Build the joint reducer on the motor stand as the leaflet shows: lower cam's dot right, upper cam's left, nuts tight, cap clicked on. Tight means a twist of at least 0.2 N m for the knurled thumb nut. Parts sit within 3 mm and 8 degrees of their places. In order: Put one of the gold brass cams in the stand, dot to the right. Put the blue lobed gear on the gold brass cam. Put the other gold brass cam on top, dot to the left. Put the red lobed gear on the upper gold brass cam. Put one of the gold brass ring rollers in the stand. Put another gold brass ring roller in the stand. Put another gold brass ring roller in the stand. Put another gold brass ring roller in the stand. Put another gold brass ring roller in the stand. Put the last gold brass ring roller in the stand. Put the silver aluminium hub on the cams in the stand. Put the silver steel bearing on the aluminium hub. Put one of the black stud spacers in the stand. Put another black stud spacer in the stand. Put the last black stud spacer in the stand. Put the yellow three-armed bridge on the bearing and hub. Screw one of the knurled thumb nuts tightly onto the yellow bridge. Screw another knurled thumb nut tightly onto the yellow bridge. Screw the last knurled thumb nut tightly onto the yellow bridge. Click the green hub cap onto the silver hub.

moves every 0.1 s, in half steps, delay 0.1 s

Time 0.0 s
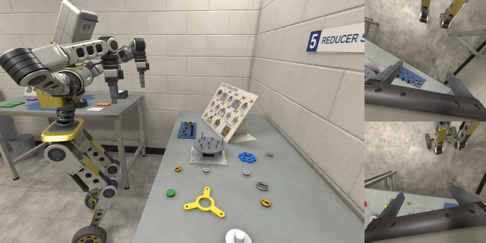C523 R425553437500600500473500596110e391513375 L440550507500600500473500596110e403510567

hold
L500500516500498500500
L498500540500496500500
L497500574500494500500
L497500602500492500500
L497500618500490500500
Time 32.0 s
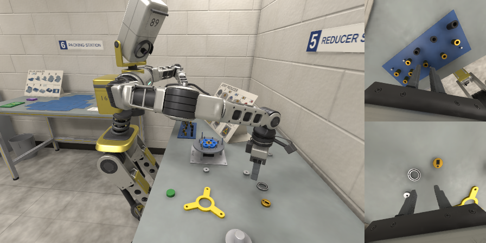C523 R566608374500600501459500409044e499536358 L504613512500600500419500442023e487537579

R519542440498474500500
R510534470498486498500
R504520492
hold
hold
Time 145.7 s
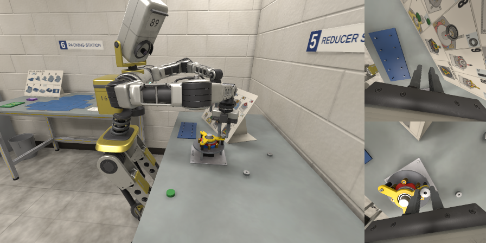C523 R547596435500600500582500443024e509531375 L545589504500600500588500452019e503527561

R500500500500618500500
R500500500500618500500
R500500500500620500500
R500500500498620500500e500488504
R500500500498620500500
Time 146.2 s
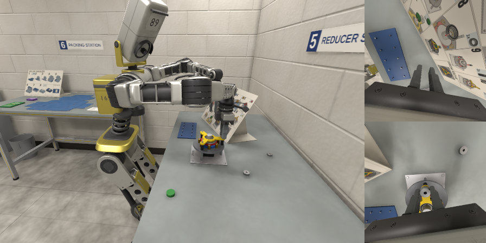C523 R547596435500600500473500404024e509528375 L545589504500600500588500452019e503527561

R500500500500620500500
R500500500500618500500
R500500500500618500500
R500500500500620500500e500486506
R500500500500620500500
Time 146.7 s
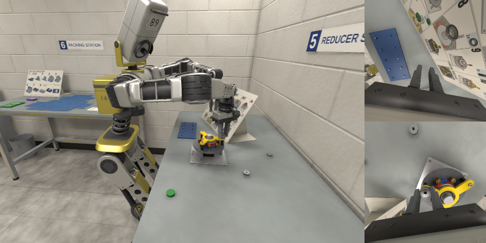C523 R547596435500600500404500471024e509526376 L545589504500600500588500452019e503527561

R500500500500610500515
R500500500500568500509
R500500500500526500500
hold
R500500500500490500500
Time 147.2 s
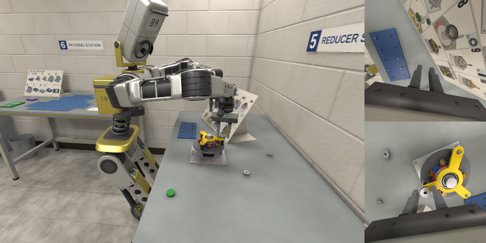C523 R547596435500600500403500525033e509525376 L545589504500600500588500452019e503527561

R500500500500448500500
R500500500500406500500
R500500500500386500500
R500500500500382500500e500504498
R500500500500380500500
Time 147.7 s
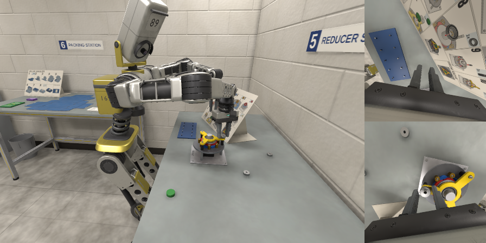C523 R547596435500600500416500447033e509527375 L545588504500600500588500452019e503527561

R500500500500380500500
R500500500500382500500
R500500500500382500500
R500500500500380500500
R500500500500380500500e500502500
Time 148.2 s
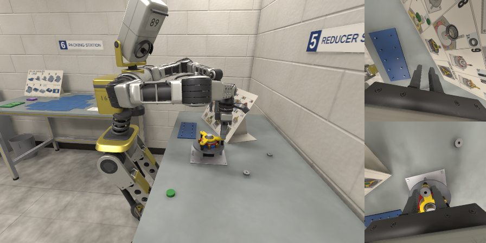C523 R547596435500600500523500403033e509529375 L545589504500600500588500452019e503527561

R500500500500382500500
R500500500500382500500
R500500498500380500500
R500500500500380500500
R500500500500382500500
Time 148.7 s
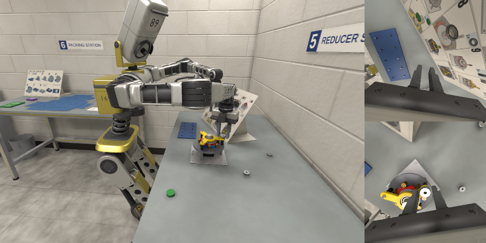C523 R547596435500600500595500467033e509531375 L545589504500600500588500452019e503527561

R500500500500382500500e500498500
R500500500500380500500
R500500502500380502500
R500502500500382502500
R500500500500382500500
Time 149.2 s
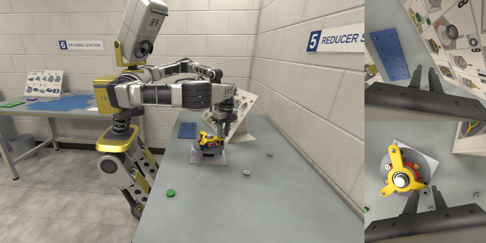C523 R547596435500600500571500571033e509532375 L545589504500600500588500452019e503527561

R500500500500380500500
R500500500500380500500
R500500500500382500500e500500500
R500500500500390500476
R500500500500430500500
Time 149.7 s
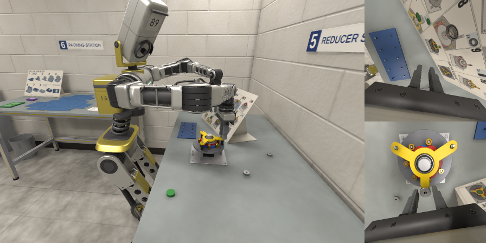C523 R547596435500600500463500593024e509533374 L545589504500600500588500452019e503527561

hold
R500500500500496502500
R500500500500508502500
R500500500500550500500
R500500500500594500500
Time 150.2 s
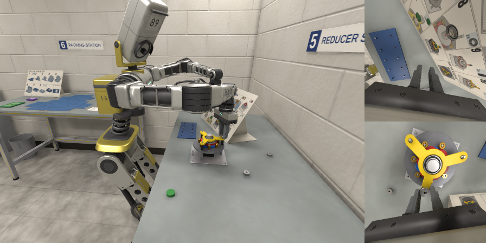C523 R547596435500600500474500597024e509534374 L545589504500600500588500452019e503527561

R500500500500616500500e498492498
R500500500500620500500
R500500500500618500500
R500500500500618500500
R500500500498620500500
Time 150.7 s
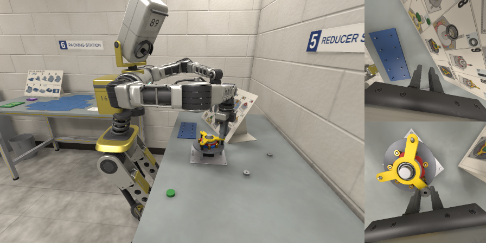C523 R547596435500600500581500558024e509532374 L545589504500600500588500452019e503527561

R500500500498620500500e500490502
R500500500500618500500
R500500500500618500500
R500500500500620500500
R500500500500620500500
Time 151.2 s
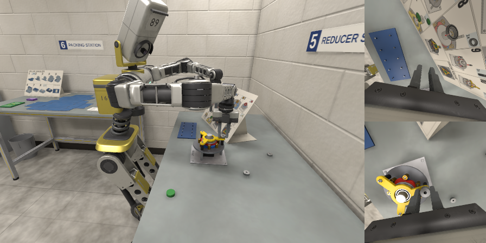C523 R547596435500600500593500462024e509531375 L545589504500600500588500452019e503527561

R500500500500620500500e500490502
R500500500500620500500
R500500500498618500500
R500500500498618500500
R500500500500620500500e500488504
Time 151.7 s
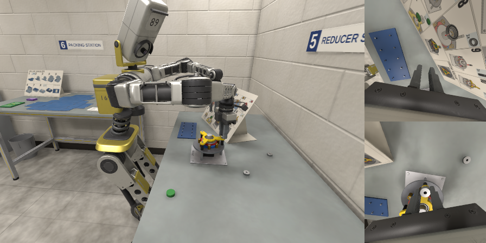C523 R547596435500600500507500400024e509529375 L545589504500600500588500452019e503527561

R500500500500620500500
R500500500500618500500
R500500500500618500500
R500500500500620500500
R500500500498620500500
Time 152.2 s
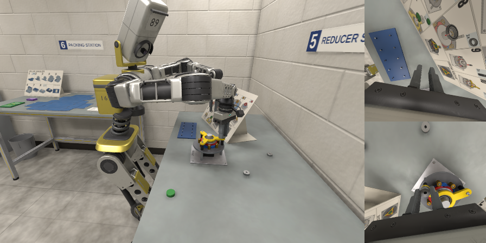C523 R547596435500600500413500451024e509527375 L545589504500600500588500452019e503527561

R500500500498620500500e500486506
R500500500500610500500
R500500500500568500500
R500500500500526500500
hold
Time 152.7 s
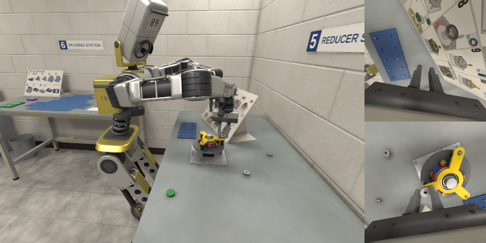C523 R547597435500600500403500524024e509525376 L545589504500600500588500452019e503527561

hold
R500500500500498500514
R500500500500498500510
R500500500500500500500
hold
